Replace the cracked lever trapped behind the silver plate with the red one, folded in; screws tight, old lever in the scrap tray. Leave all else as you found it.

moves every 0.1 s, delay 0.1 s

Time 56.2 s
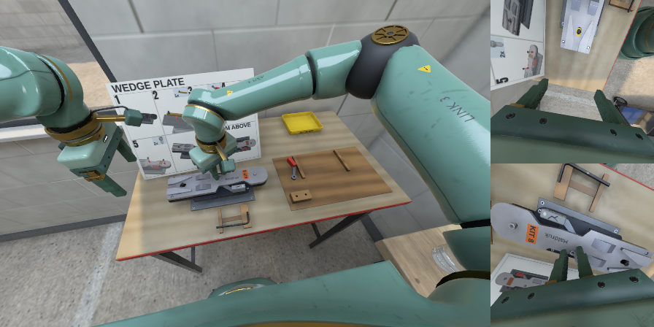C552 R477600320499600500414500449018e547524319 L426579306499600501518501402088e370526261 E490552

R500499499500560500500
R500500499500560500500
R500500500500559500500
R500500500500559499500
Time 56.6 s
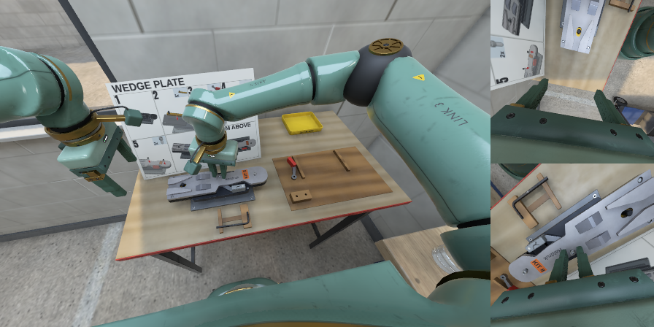C552 R477600320500600501407500536018e548528319 L426579306499600501518501402088e370526261 E490552

R500499500500560500500
R500500499500560500500
R501500499500559500500
R501500499500555500500
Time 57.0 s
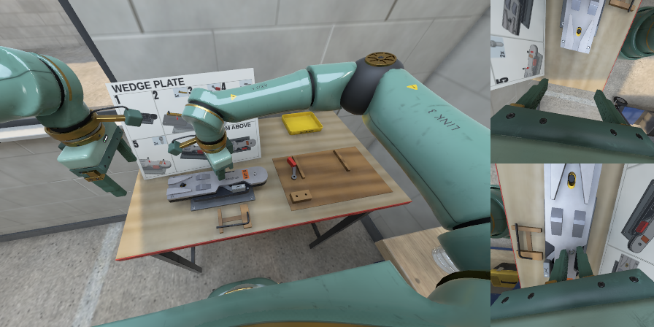C552 R477600321501600500470500595018e549533320 L426579306499600501518501402088e370526261 E490552

R500499500500535500500
R500499500500513500500
hold
R500500499
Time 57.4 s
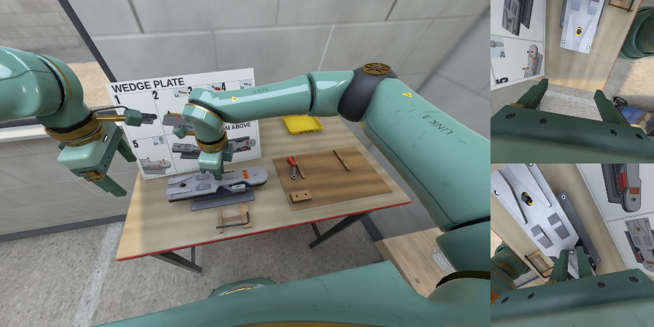C552 R477600321501600500512500599018e549534320 L426579306499600501518501402088e370526261 E490552

R500500499500495500482
R500500500500474500500
R500500500500452500500
R500500500500443500500
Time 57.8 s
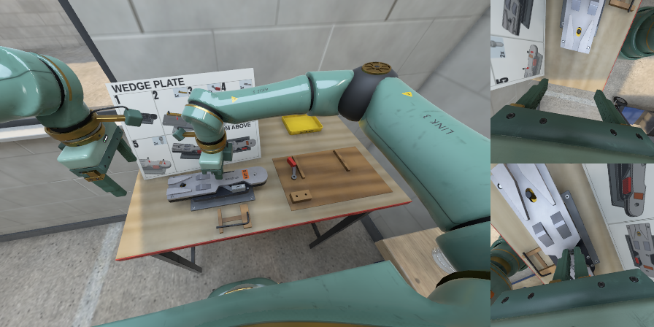C552 R477600321501600500486500599009e549532320 L426579306499600501518501402088e370526261 E490552

R500500500500441500500
R500500500500440500500
R500500500500440500500
R500500500500440500500
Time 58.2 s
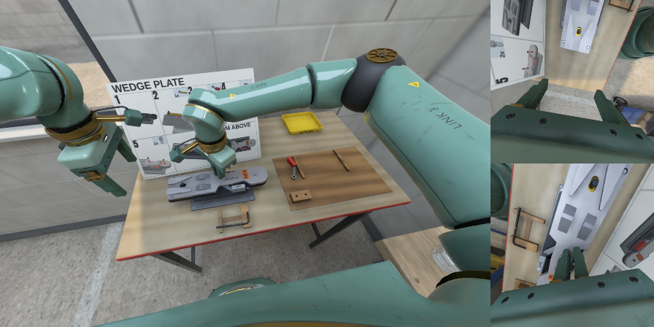C552 R476600321500600500414500551009e548528319 L426579306499600501518501402088e370526261 E490552

R501499499501440500500
R501499499501440500500
R501499500500440500500
R501499500500441500500
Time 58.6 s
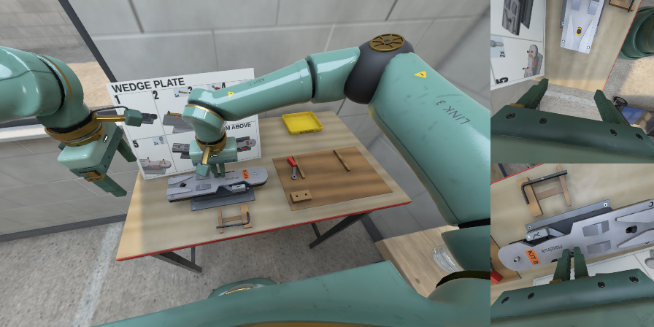C552 R477600320500600501407500464009e547524319 L426579306499600501518501402088e370526261 E490552

R501499500500441500500
R501499500500440500500
R501499500500440500500
R501499500500441500500
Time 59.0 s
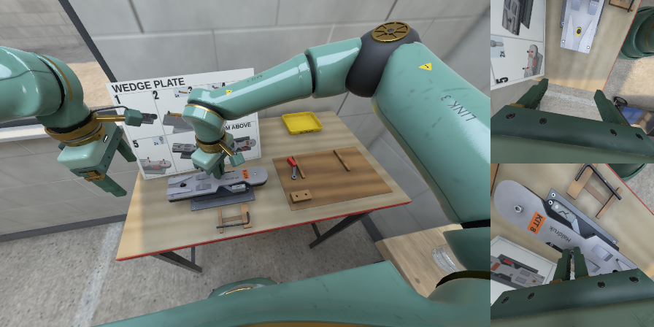C552 R478600320499600500470500405009e546520318 L426579306499600501518501402088e370526261 E490552

R501499500500441500500
R501499500500440500500
R501499500500440500500
R501499500500440500500
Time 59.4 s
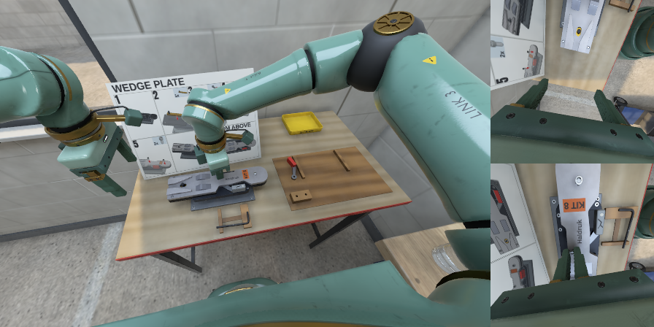C552 R478600321499600499556500417009e545518318 L426579306499600501518501402088e370526261 E490552

R501499500500440500500
R501499500501441500500
R501499500501441500500
R501499500500440500500
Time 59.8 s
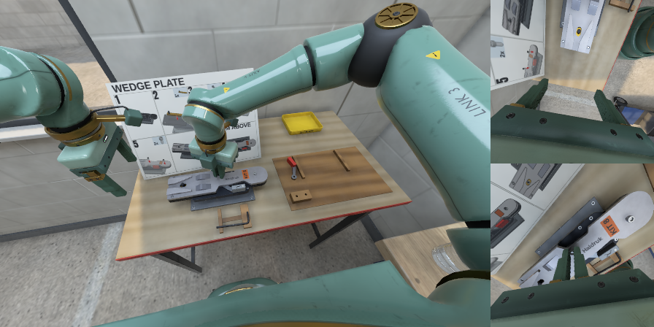C552 R478600321500600499600500491008e544516317 L426579306499600501518501402088e370526261 E490552

R501499500500440500500
R501499500500440500500
R501499500500444500500
R501499500500465500500
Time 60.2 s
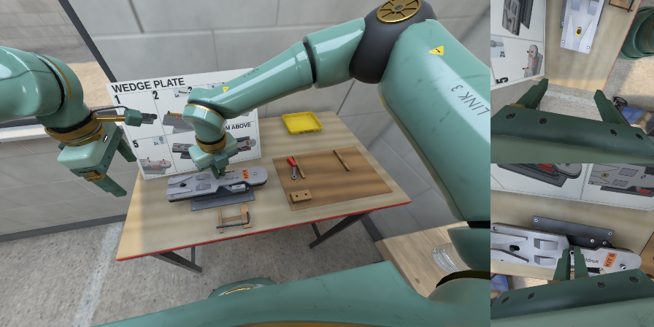C552 R477600321500600499569501572009e544515317 L426579306499600501518501402088e370526261 E490552

hold
hold
hold
R501499500500525500515
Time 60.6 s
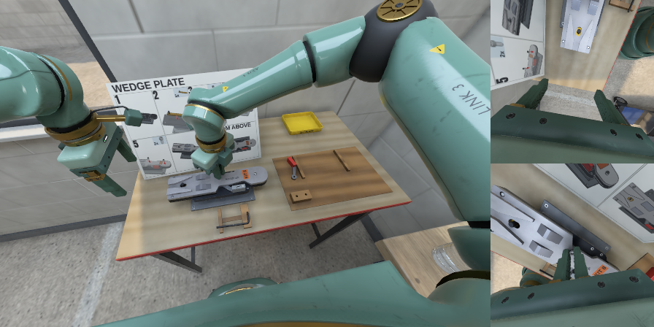C552 R477600321500600499553501585009e544515317 L426579306499600501518501402088e370526261 E490552

R501499500500550500510
R501499500500560500500
R500499500500560500500
R500499500500560500500
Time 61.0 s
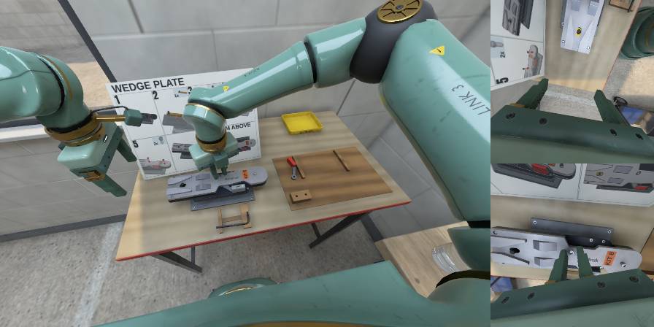C552 R478599322500600499595500531019e544516317 L426579306499600501518501402088e370526261 E490552

R500499499500560500500
R500500499500560500500
R500500500500560500500
R500499500500559500500
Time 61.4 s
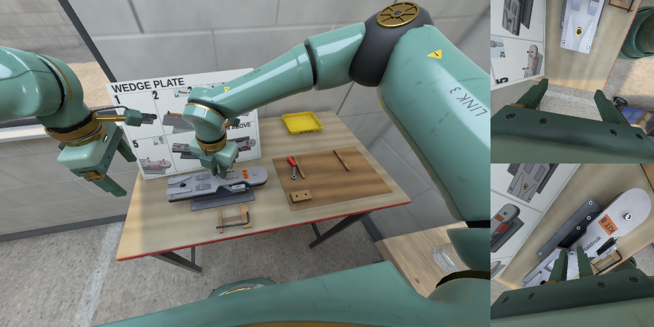C552 R478599321499600499583500445019e545518318 L426579306499600501518501402088e370526261 E490552

R500499499500559500500
R501500499500560500500
R501500499500560500500
R500500500500560500500
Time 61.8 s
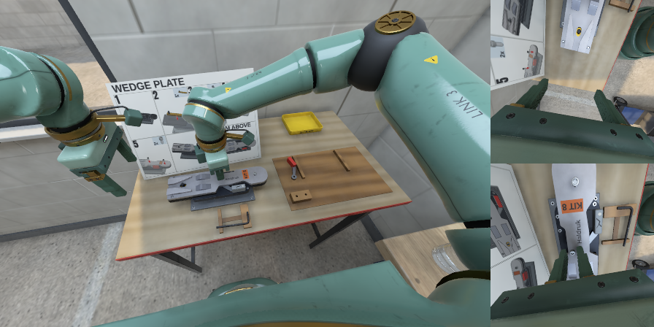C552 R478599320499600500508500400019e546520318 L426579306499600501518501402088e370526261 E490552

R500500499500560500500
R500500499500559500500
R500500500500559499500
R500499500500560499500
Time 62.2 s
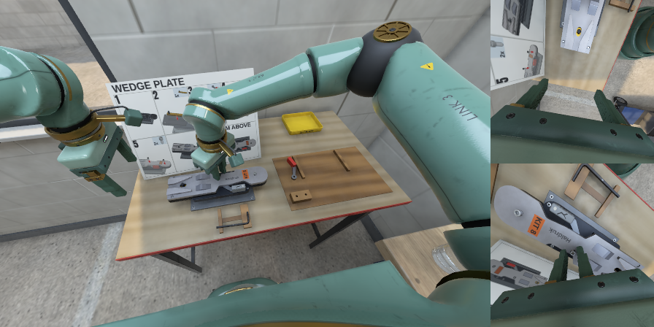C552 R478599320499600500428500431019e547523319 L426579306499600501518501402088e370526261 E490552

R500499499501560500500
R501500499501560500500
R501500499500560500500
R500500500500559500500
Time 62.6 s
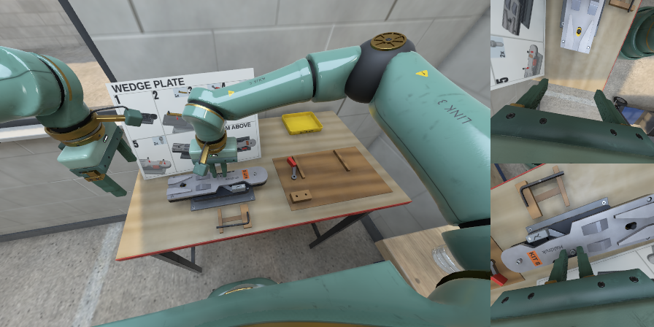C552 R477600320500600501401500514019e548526319 L426579306499600501518501402088e370526261 E490552

R499499500500559500500
R500500499500560500500
R501500499500560500500
R501500499500560500500
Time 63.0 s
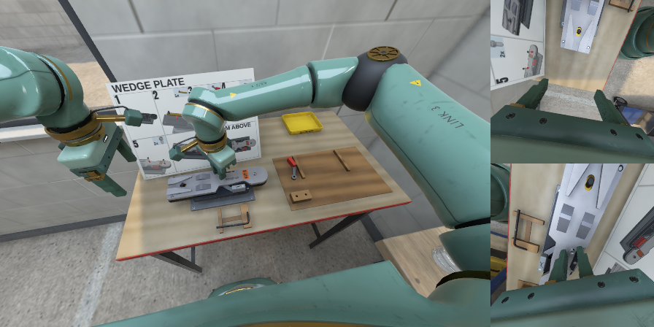C552 R477600321501600500450500586019e549531320 L426579306499600501518501402088e370526261 E490552

R500500500500555500500
R500500500500534500500
R500499499500512500500
R500499499500502500500
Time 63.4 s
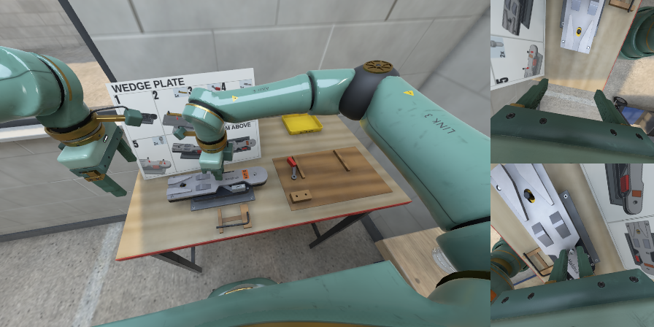C552 R477600321501600500511500599019e549534320 L426579306499600501518501402088e370526261 E490552

hold
R500500500500496500482
R500500500500475500500
R500499499500452500500
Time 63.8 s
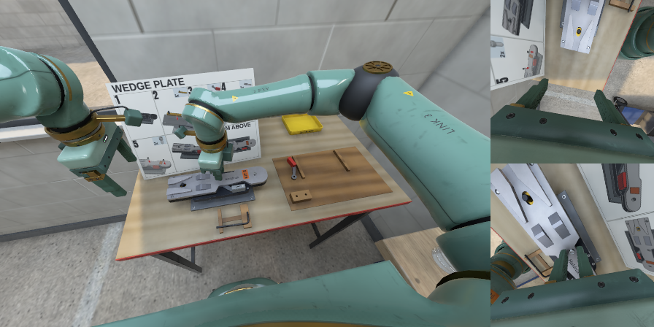C552 R477600321501600500505500600008e549533320 L426579306499600501518501402088e370526261 E490552

R500499500500442500500
R500499500500440500500
R501499499500440500500
R501500499500440500500
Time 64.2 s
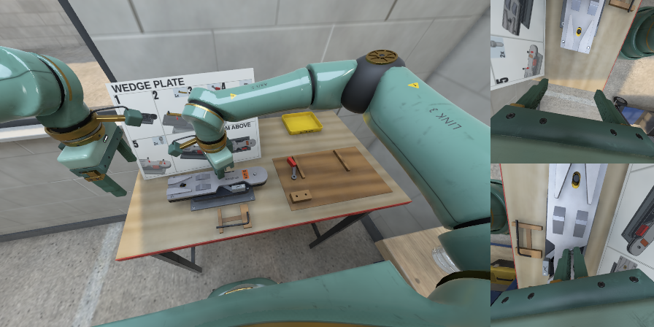C552 R477600321500600500427500569008e548528320 L426579306499600501518501402088e370526261 E490552

R501500499500441500500
R501500499500441500500
R501499499500440500500
R501499499500440500500
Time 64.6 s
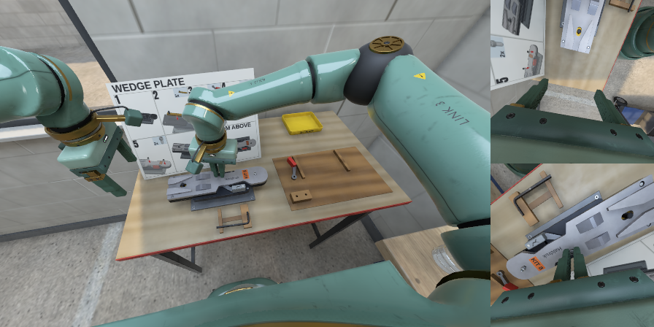C552 R477599320500600500401500487008e547524319 L426579306499600501518501402088e370526261 E490552

R501500499500440500500
R502500499500440500500
R502500499500441500500
R502500499500441500500
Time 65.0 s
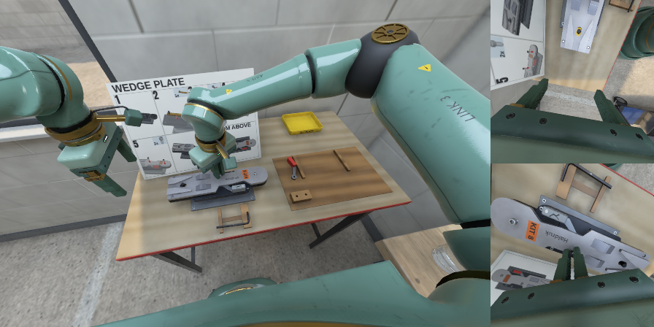C552 R477599320499600500449500414008e546521318 L426579306499600501518501402088e370526261 E490552

R502500499500440500500
R502500499500440500500
R502500499500441500500
R502500500500441500500
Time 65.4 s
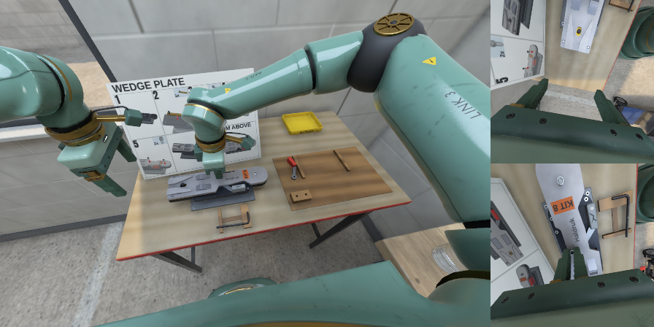C552 R478599320499600500536500407008e545518318 L426579306499600501518501402088e370526261 E490552

R502500500500440500500
R502499500501440500500
R501499501501440500500
R501499501500441499500
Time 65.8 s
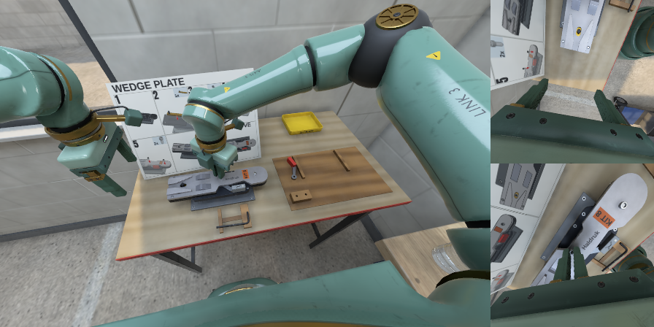C552 R478599321499600499595501470008e545516317 L426579306499600501518501402088e370526261 E490552

R501499501501441500500
R501499501501440500500
R501499501501440500500
R500500501500444500500
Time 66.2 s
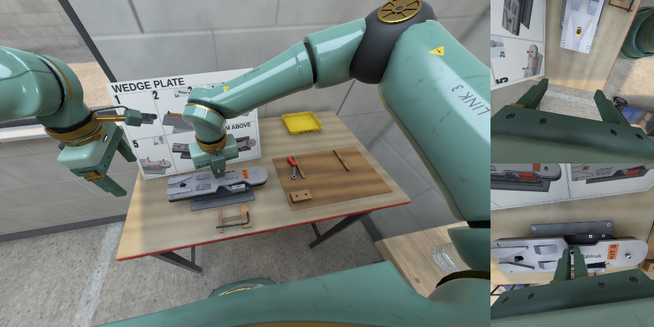C552 R477599321500600499583501556008e544515317 L426579306499600501518501402088e370526261 E490552

R500500501500465500500
R500500501501488500500
hold
hold
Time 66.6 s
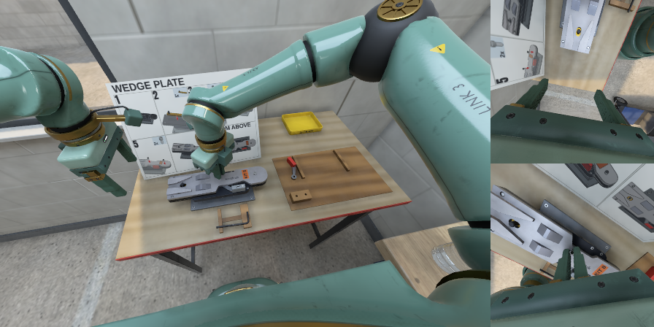C552 R477599321500600499553500585008e543515317 L426579306499600501518501402088e370526261 E490552

R500500500500525500515
R500499500500550500511
R500499500501559500500
R500500500501560500500
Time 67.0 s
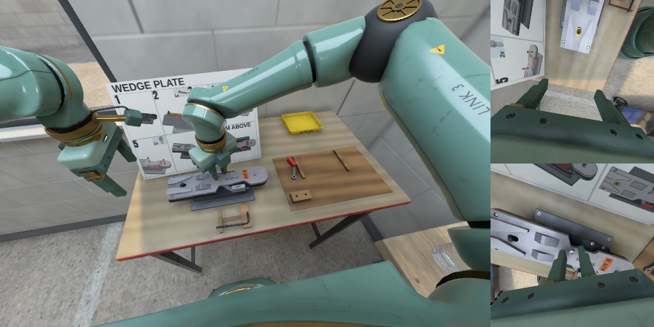C552 R477599321500600499586500551019e544515317 L426579306499600501518501402088e370526261 E490552

R500500499500560500500
R501500499500560500500
R501499500500560500500
R500499500500560500500
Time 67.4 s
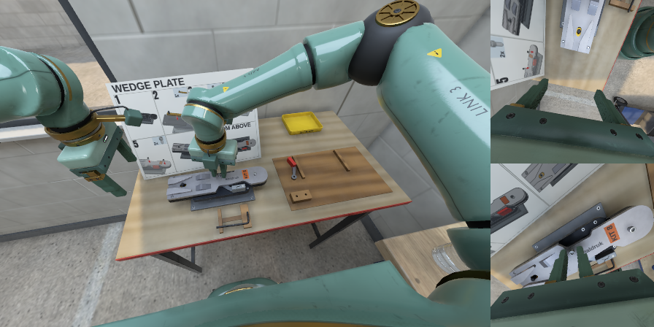C552 R478599321500600500594500465019e544517317 L426579306499600501518501402088e370526261 E490552

R500499500500560500500
R500500500500560500500
R501500500500559500500
R501499499501559500500
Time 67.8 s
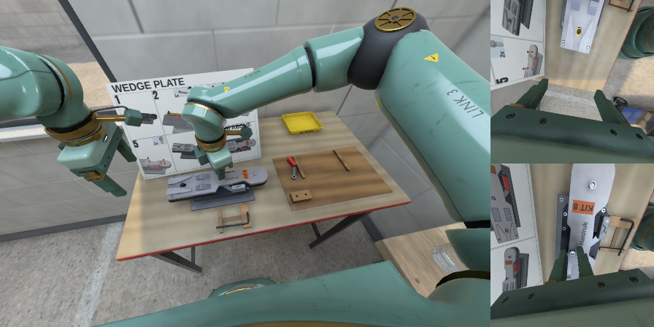C552 R478599321500600499530499405019e545519318 L426579306499600501518501402088e370526261 E490552

R500499499501560500500
R500500499500560500500
R500500499500560500500
R500500500500559500500
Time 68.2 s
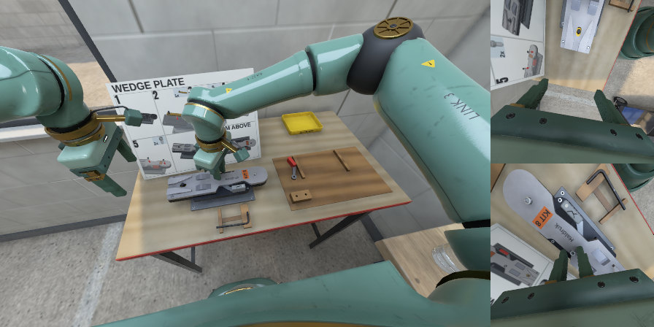C552 R478599320500600500444500417019e546522319 L426579306499600501518501402088e370526261 E490552

R500500499500559500500
R500500499500560500500
R500499500500560500500
R500499500500560500500
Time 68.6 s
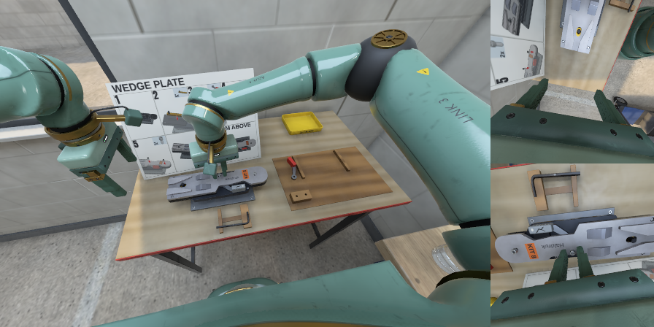C552 R477599320500600500400500492019e548525319 L426579306499600501518501402088e370526261 E490552

R500500500500560499500
R500500499500559499500
R500500499500559500500
R500500499501560500500
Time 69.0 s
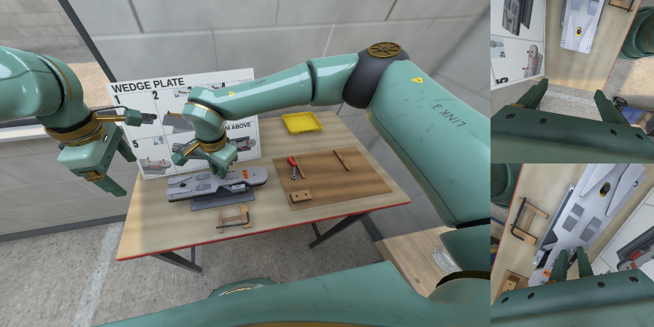C552 R477599321501600500431500573019e548529320 L426579306499600501518501402088e370526261 E490552

R501500499500560500500
R500500500500555500500e501507501
R500500500500535500500
hold
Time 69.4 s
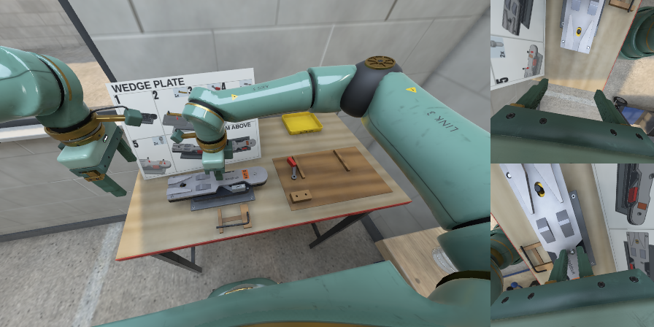C552 R477599321500600500507500600019e549532320 L426578306499600501518501402088e370526261 E490552

hold
hold
R500500499500475500482
R500500499500450500500
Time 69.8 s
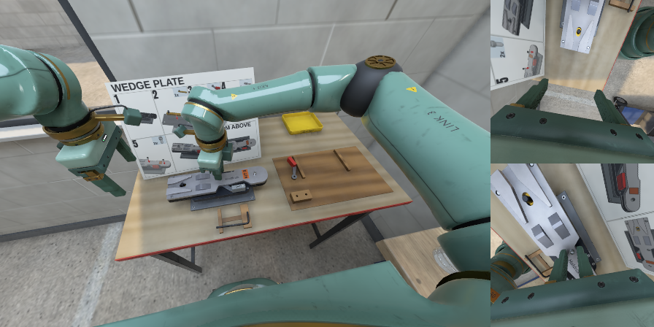C552 R477599321500600500507500600019e549531320 L426578306499600501518501402088e370526261 E490552

R500499499500441500500
R501499499500440500500
R501499499500440500500
R501499499500440500500
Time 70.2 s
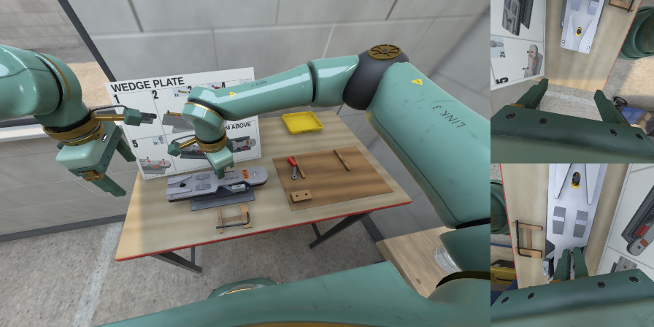C552 R477599320500600500428500569009e548527319 L426578306499600501518501402088e370526261 E490552

R501499499500440500500
R501499499500440500500
R501499499500441500500
R501499499501441500500
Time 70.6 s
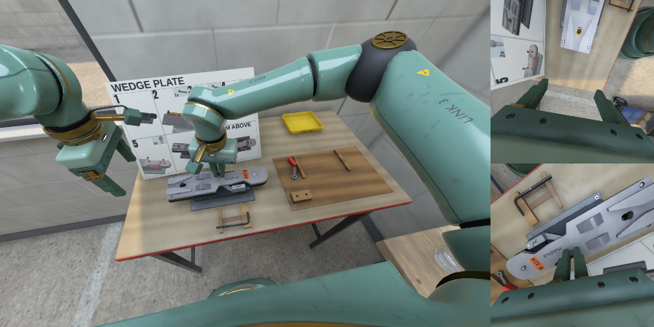C552 R477599320500600500401500486009e547523319 L426578306499600501518501402088e370526261 E490552

R501499499501440500500
R501499499500440500500
R502498499500440499500
R502498500500440499500
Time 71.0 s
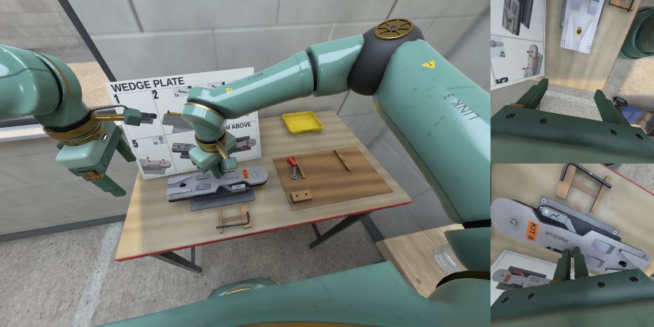C552 R477599320499600500449500414008e546520318 L426578306499600501518501402088e370526261 E490552

R502498500500441500500
R502498500500441500500
R502498500500440500500
R501498500500440500500
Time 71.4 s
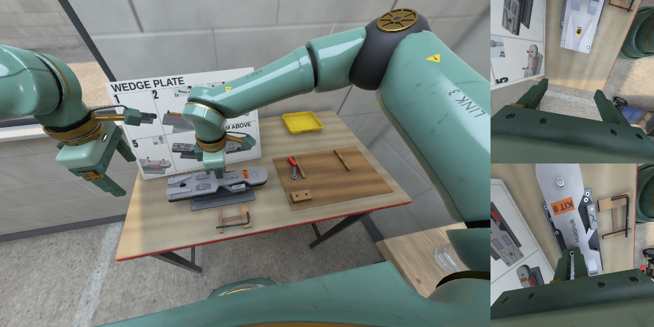C552 R478599320499600500536500407008e545517318 L426578306499600501518501402088e370526261 E490552

R501498500501440500500
R501498500501441500500
R501498500500441499500
R501499500500440499500
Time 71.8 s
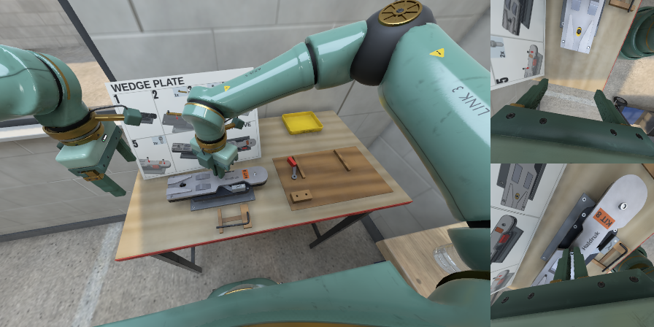C552 R478599321499600499595500469008e544516317 L426578306499600501518501402088e370526261 E490552

R501499500500440500500
R501499500500441500500
R501498500500440500500
R502498500501444500500
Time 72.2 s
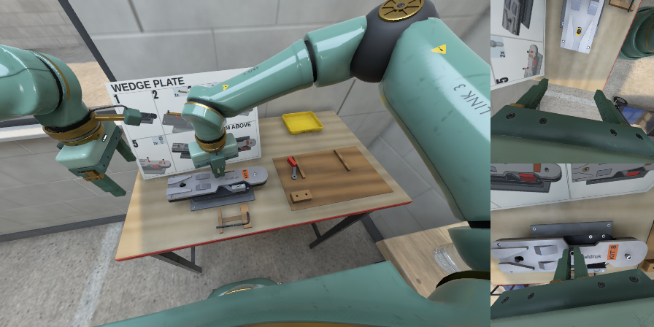C552 R477599321500600499583501556008e544514317 L426578306499600501518501402088e370526261 E490552

R502498500501465500500
hold
hold
hold
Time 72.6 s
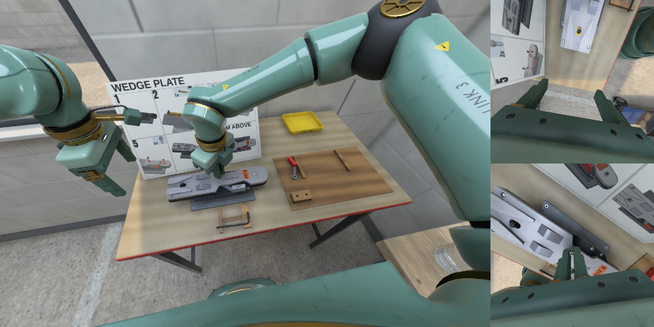C552 R477599321500600500553500585008e544514316 L426578306500600501518501402088e370526261 E490552

R501499499500500500500
hold
hold
hold
R500499499500500500500
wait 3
R501499500500526500514
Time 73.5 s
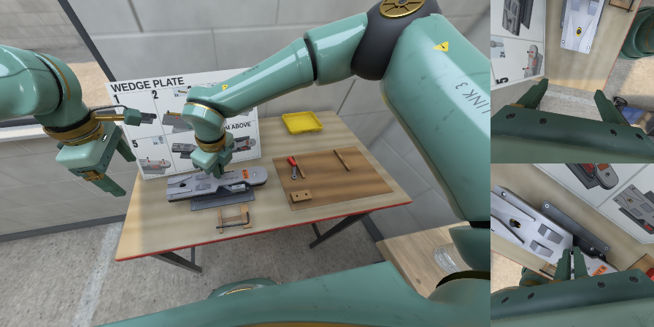C552 R477599321500600500552500585008e544514316 L426578306499600501518501402088e370526261 E490552

R502499500500551500511
R501498500500560500500
R500499500500560500500
R500500500500560500500
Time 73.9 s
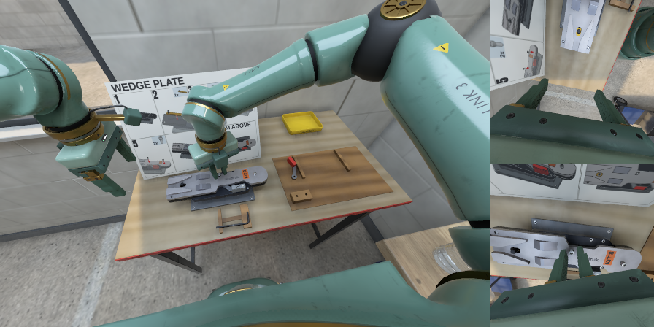C552 R478598321500600500595500531019e544515317 L426578306499600501518501402088e370526261 E490552

R501500500500560500500
R501499499500560500500
R500499499500559500500
R500499499500559500500
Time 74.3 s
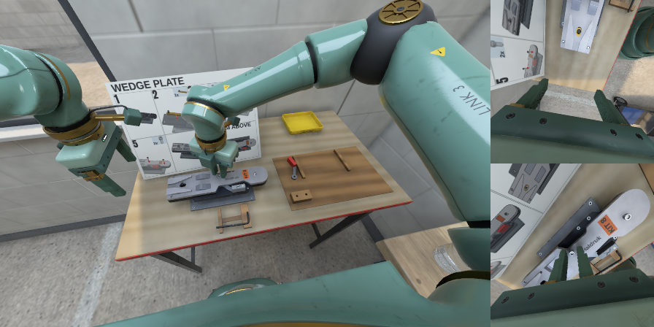C552 R478598321500600500583500445019e545516317 L426578306499600501518501402088e370526261 E490552

R500500499500560500500
R500500499500560500500
R500500500500560500500
R501500500500560500500
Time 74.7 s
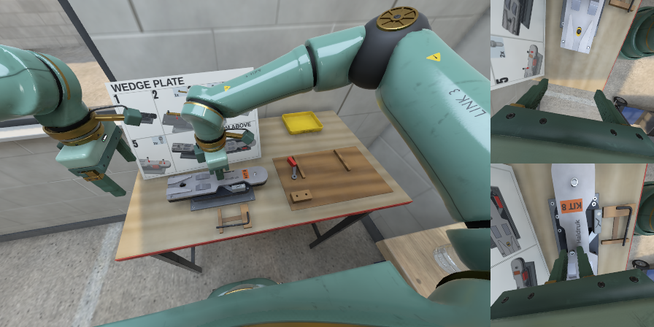C552 R478598320500600500508500400019e545519318 L426578306499600501518501402088e370526261 E490552

R501499500501559500500
R500499499501559500500
R500500499500560500500
R500500499500560500500
